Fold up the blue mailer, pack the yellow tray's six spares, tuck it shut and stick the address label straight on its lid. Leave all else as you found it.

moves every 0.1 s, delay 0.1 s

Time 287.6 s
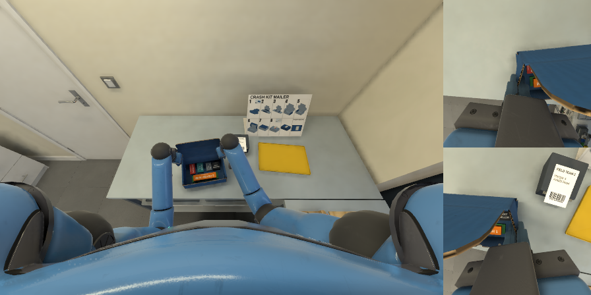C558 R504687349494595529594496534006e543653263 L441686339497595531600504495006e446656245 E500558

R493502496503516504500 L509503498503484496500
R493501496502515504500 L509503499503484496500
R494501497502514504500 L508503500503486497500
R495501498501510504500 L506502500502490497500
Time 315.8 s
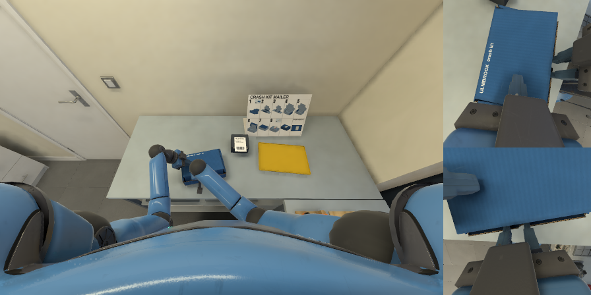C558 R473710324497599516598500521028e534652260 L457703343554583512522500402000e442655258 E500558

R502496495
R504492491
R506492489 L500502500
R505493489 L500504500
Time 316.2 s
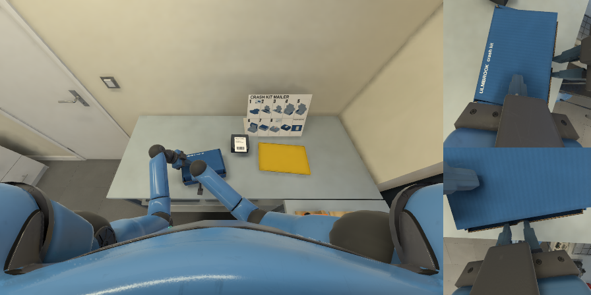C558 R475707320497599515598500521028e536653257 L457703343555583512522500402000e443655258 E500558

R504495491 L500506499
R504497494 L500508499
L500508499
L500507500
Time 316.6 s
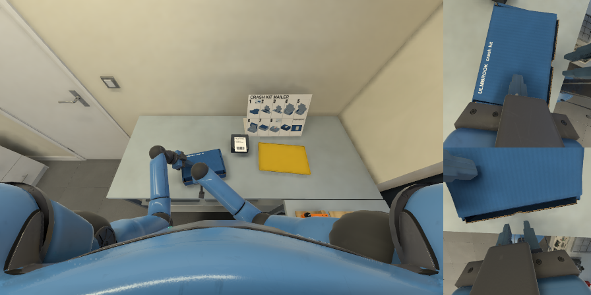C558 R476705317497599515598500521028e538654255 L457706342555583512522500402000e443655257 E500558

L501507500
L501507500
R500500500 L501506499
L500505499
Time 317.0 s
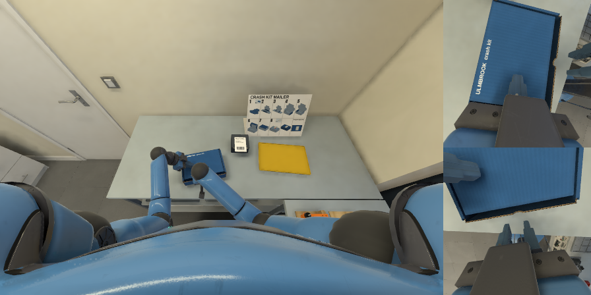C558 R476705317497599515598499521028e538654256 L457708342555583512522500402000e443655257 E500558

L500505499
hold
hold
hold
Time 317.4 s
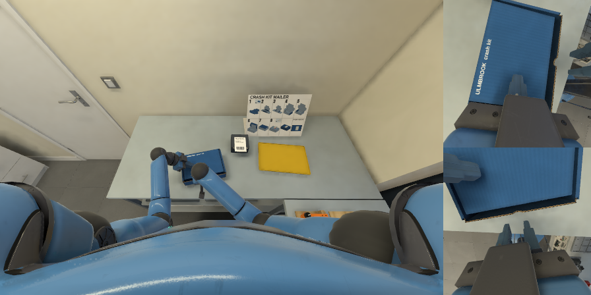C558 R476705317497599515598500521028e538654256 L457708342555583513522501402000e443655257 E500558

hold
R502499501501498501500 L501502499
R505498501503496503500 L501499499
R511498501506493505500 L500494499
R516496500509490506492 L499488500
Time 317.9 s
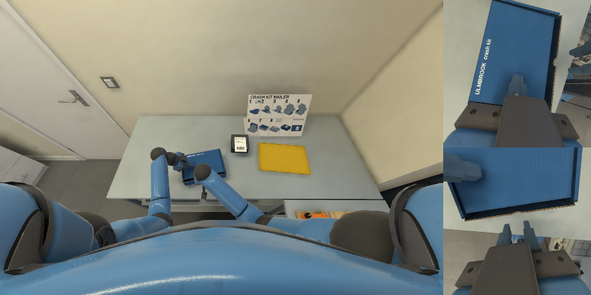C558 R479705317492598520596502527028e543655251 L457707341555583512522500402000e443655256 E500558

R520494499511488506500 L498485503500500502500
R522494500512488505500 L496486506499500504500
R522495501512488503500 L493489508499500505500
R523495502512488502500 L492491510499501506500
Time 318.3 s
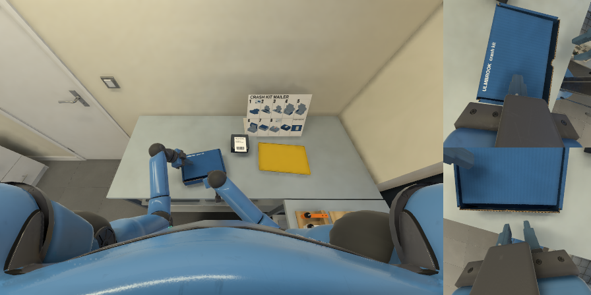C558 R488702317480592534589503545020e555656241 L455701344550586511522500402000e442655260 E500558

R523495503513489502500 L492492512498500507500
R524496503514489501500 L492492512498500507500
R526496502514489499500 L492492512499500507500
R528495502515490497500 L492492510499500506500
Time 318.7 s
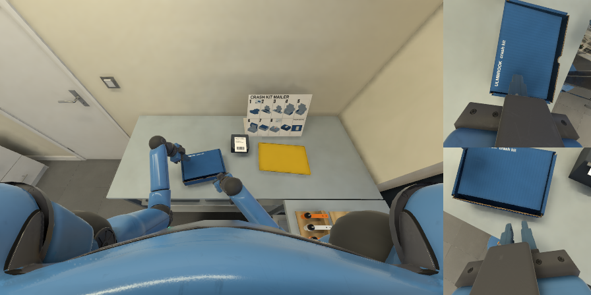C558 R499700318472584547580493559020e565655227 L451698349541591509522500402000e442653265 E500558

R529496504515492496500 L494493507499500504500
R529497506515493495500 L497496504499500503500
R530497506515493494500
R531497507515494493500
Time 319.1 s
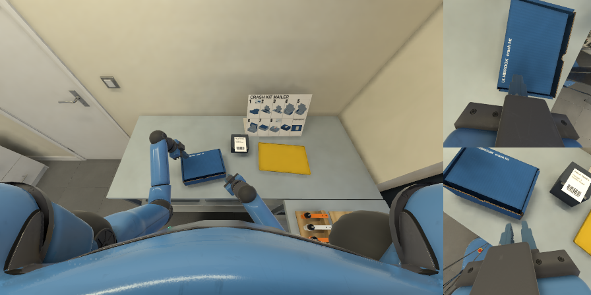C558 R512699320471573561571473565020e569651215 L450696352537593508522500402000e441653269 E500558

R530498509515496492500 L499500500
R528500510515496491500
R525501511515497491500
R524502512515498490500
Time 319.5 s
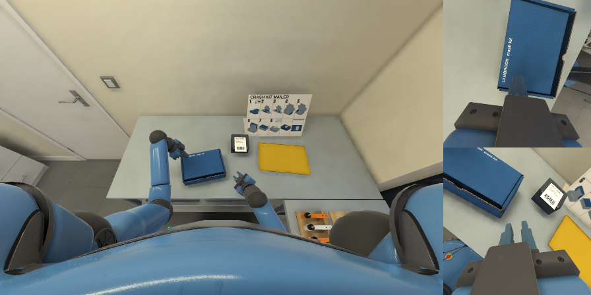C558 R524698324476561575562450561020e567648207 L450696352537593508522500402000e441653269 E500558

R522503514514497489500
R519505515513497489500
R516506516514498489500
R514506517514498489500
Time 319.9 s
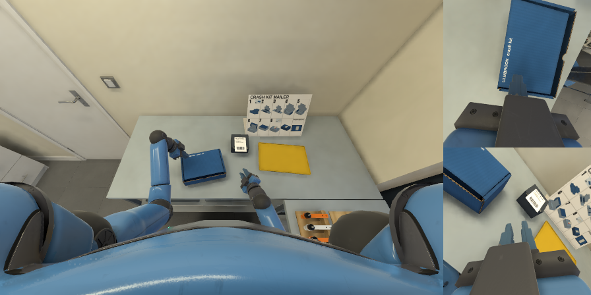C558 R533700331481548586549429550020e563649207 L450696352537593508522500402000e442653269 E500558

R512506518513497489500
R510506519512497488500
R508506520513497488500
R506507521513497489500
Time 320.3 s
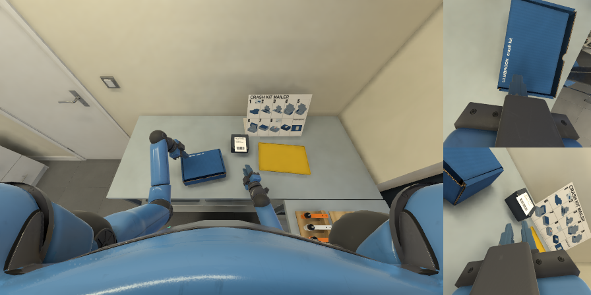C558 R537703339484533593532413536020e559651213 L450696352537593508522500402000e441653269 E500558

R503508522512497489500
R501507522512498488500
R499508522513498489500
R497509523513498489500
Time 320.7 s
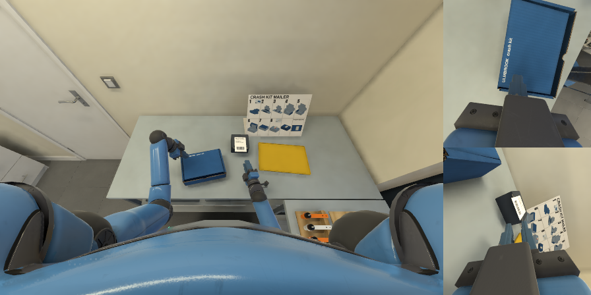C558 R537707349485517597515403519020e556655225 L450696352537593508522500402000e441653269 E500558

R494508524513497489500
R492507524512497491500
R493506519509498494500
R495504513506499497500
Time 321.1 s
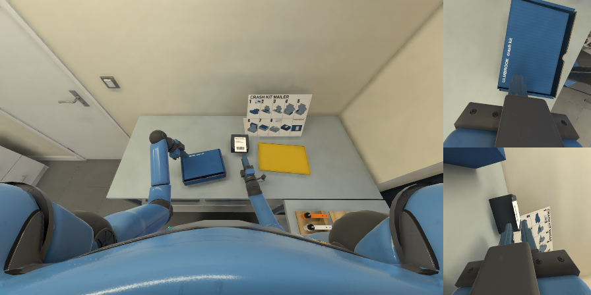C558 R535710359483502598501400502020e554656241 L450696352537593508522500402000e441653268 E500558

R497502506
hold
hold
hold
